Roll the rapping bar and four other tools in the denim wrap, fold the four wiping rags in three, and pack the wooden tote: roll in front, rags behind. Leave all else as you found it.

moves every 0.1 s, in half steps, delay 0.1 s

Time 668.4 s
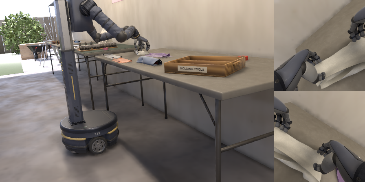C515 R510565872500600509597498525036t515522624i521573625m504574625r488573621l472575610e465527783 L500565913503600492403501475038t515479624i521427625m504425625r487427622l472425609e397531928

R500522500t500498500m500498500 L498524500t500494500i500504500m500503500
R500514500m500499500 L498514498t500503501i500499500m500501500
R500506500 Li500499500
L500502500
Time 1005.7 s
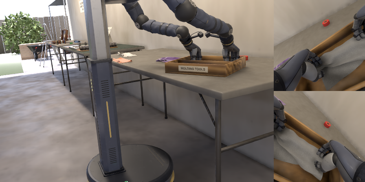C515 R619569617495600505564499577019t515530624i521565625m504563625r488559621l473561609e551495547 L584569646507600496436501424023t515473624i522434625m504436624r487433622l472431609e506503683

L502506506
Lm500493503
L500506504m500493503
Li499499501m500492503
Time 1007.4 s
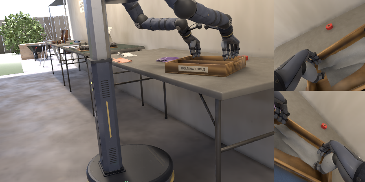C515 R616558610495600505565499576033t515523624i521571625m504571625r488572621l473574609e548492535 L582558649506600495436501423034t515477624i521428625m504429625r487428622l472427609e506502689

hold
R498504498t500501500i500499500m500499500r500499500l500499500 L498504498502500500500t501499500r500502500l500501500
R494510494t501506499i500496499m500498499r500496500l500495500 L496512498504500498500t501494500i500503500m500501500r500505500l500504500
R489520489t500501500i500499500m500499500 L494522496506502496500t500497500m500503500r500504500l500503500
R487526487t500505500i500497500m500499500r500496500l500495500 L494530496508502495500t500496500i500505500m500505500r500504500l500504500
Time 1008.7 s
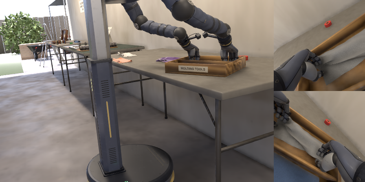C515 R613569607495600505564500577011t516537622i521562624m504565624r488565621l473567610e546494537 L581569648510599501435508424019t515469624i521436625m504435625r487437622l472435610e504504684

R500500500t500502500r500496500l500497500
Rt499497502i500501501l500498500 Lt500501500
Rt499495502i500502501m500500501r500498500l500498500 Lm499500501
Rr500498500l500498500
Rt500497501r500498500l500498500
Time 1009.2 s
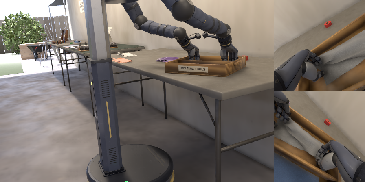C515 R613569607495600505564500577008t516538622i521560624m504562625r488560621l473562609e546494537 L581569648510599501435508424022t515472624i521435625m504434625r487434621l473433610e504504684

Rm500499500
hold
Rt500499500 Lt500496500i500502500m500501500r500507500l500506500
Rt500497501i500501501m500501500r500502500l500502500 L500502502t501490497i499505498m501503499
R500500502t500498501i500502501r500500501l500500499 L502502504t501484495i499509497m501505498
Rt500505499i500498500m500499500 L502502506t501485495i499508498m500505499l500502500
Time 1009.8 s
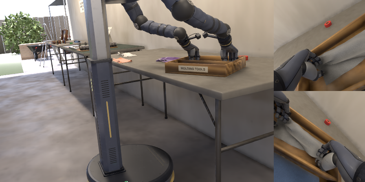C515 R613569607495600505564500577011t515536623i521561625m504562625r488558621l473560609e546494537 L581569648510599501435508424017t515468624i521437625m504435625r487439622l473437610e504504684

Rt501513496i500494498m500496499r500498500l500499500 L502502504t500494499i500504500m500502500r500501500
R502500502t501515495i500493497m500495499l500499501 L502500504t499508504i501498502m500502501r500500501
Ri499494498 L502500504t499508505i501499502m500502502r500502500l500502500
Rr500499500l500498500 L502502504t499505503i500501501
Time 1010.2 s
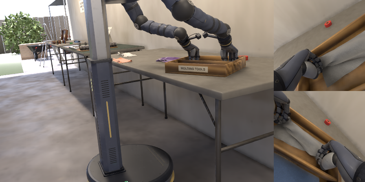C515 R613569607495600505564500577001t516543621i521558624m504559624r488557622l473560609e546494537 L582569649510600501435507424001t516458621i521443624m504440624r487441622l473439610e505503684

L502502504t500501500i500499500m500499500r500504500l500504500
Rm500497499r500499500 Lt501493498i500503499m500501500r500505500l500505500
Ri500494498r500499500 Lt500499500i500500501m500501501r501500500l500500499
Rl500499500 Lt500498501i500502501m500502502r500504500l500505500
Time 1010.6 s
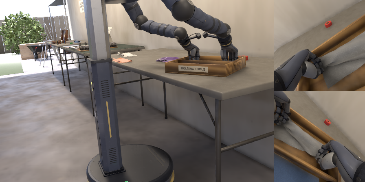C515 R614569608495600505564500577000t516544621i520558624m504559624r488557622l473558609e546494537 L582569649510600501435507424004t515462624i521443625m504443624r487445622l472443610e505503685

Rt501507497 Lt500499501i500503501m500503501r500505500l500505500
Lt500496500i500505500m500504500
L500504500t500494500i500506499m500505500r500505500l500505500
Li500506499m500505500
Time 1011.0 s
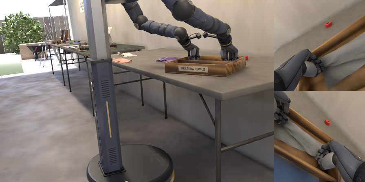C515 R613569608495600505564500577000t516544621i521558624m504558624r488556622l473557609e546494537 L582569650510599501435508424000t515460625i521447626m504446625r487450622l472448609e505503685

Lt500494500i500505499m500505500
Li500502499m500501500
Lt501489497i499507498m500504499
Lt502481493i498510496m500505498
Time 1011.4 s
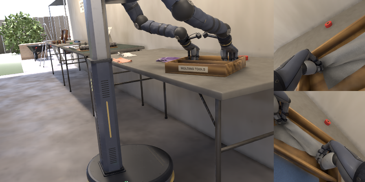C515 R613569608495600505564500577000t516544621i521558624m504558624r488556622l473557609e546494537 L583569650510599501435508424000t514458626i522450626m504450626r487453622l472451610e505503685

Lt503477491i498512495m500507497
hold
hold
R502498502 L498502500t504481493
R502496502 L498498500
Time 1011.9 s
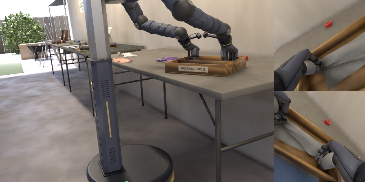C515 R614569608495600505564500577000t516544621i521558624m504558624r488556622l473557609e546494537 L583569650510599501435508424000t513454625i520449626m503451625r487453622l472451610e505503685

R500488502502502498500 L498490500498500502500
R500480500 L500480498496500502500
R500474500504500498500 L500474498496500502500e505496514
R502472502504500498500 L498470498496500502500e507496514
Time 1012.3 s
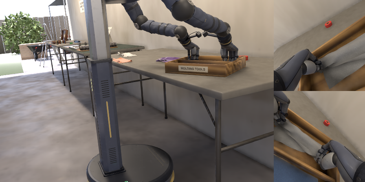C515 R614567608496600505565499576000t516544621i521558624m504558624r488556622l473557609e545494536 L582567649509600500435506424000t513454625i520448626m503451625r487453622l472451610e505503686

R502470506502500498500 L496466496
R503466508502500498500 L494462496
R505462508502500498500 L490464495
R505464508 L489466493502500500500
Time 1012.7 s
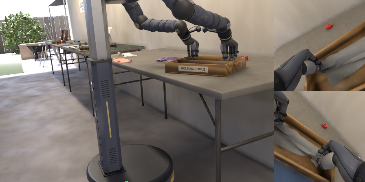C515 R614560609497600507565496576000t516544621i521558624m504558624r488556622l473557609e546493533 L582560649508600498435504424000t513454625i520448626m503451625r487453622l472451610e505503688

R507470508502500500500 L491474493t502503500i501501500m501499500r500496500l501496500
R504480504 L496482494
R502490502 L498490498
Lt501497499i500503499
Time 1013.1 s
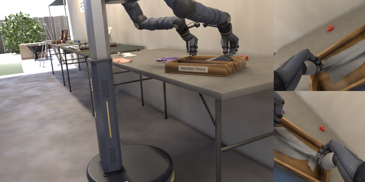C515 R615554610498600508565495576000t516544621i521558624m504558624r488556622l473557609e547491532 L580554647508600499435504424000t514457625i521448626m504450625r487450622l473449610e505503689

Lt501493497i499505498m500501499
Lt501492497i499505498
Lt501491497i499506498m500502499
Lt502487496i499508497m500503499
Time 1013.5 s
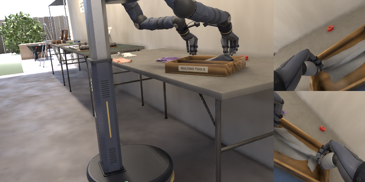C515 R615554610498600508565495576000t516544621i521558624m504558624r488556622l473557609e547491532 L580554647508600499435504424000t514456624i521448626m504450625r487449622l473447610e505503689

Lt502488496
Lt502493497i499506497m500502499
Lt501495498i499505498m500501499
Lt502493497i499506498
Lt502487495i499509497m501503498
hold
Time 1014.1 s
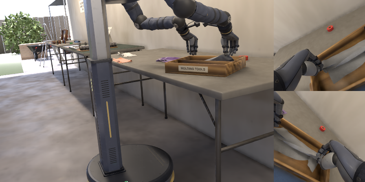C515 R615554610498600508565495576000t516544621i521558624m504558624r488556622l473557609e547491532 L580554647508600499435504424000t514456624i521448626m504450625r487449622l473447610e505503689

Lt502488496m500503499
Lm500503499
Lt502489496i499508497
Lt502492497i499507497m500502499
Lt502493497
Lt502492497
Lt502489496i500508497m501503499
Lt503487495i500509496m501503498
Li499509497
hold
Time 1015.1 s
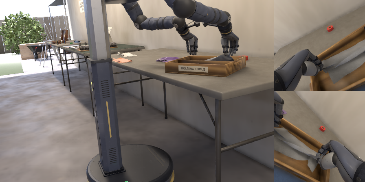C515 R615554610498600508565495576000t516544621i521558624m504558624r488556622l473557609e547491532 L580554647508600499435504424000t514455624i522448626m504450625r487449622l473447610e505503689

Lt502486494i498510496
Lt502488496i499509497m500503499
hold
Lt502489496
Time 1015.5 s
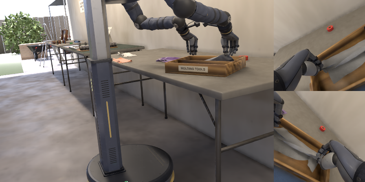C515 R615554610498600508565495576000t516544621i521558624m504558624r488556622l473557609e547491532 L580554647508600499435504424000t514454624i521447626m504450625r487449622l473447610e505503689

Lt502495498i500506498m500502499
Lt502496499i500505498m500501499
Lt502495498i499505498
Lt502492497i499506497m500502499
Lt502489496i499508497m500503499
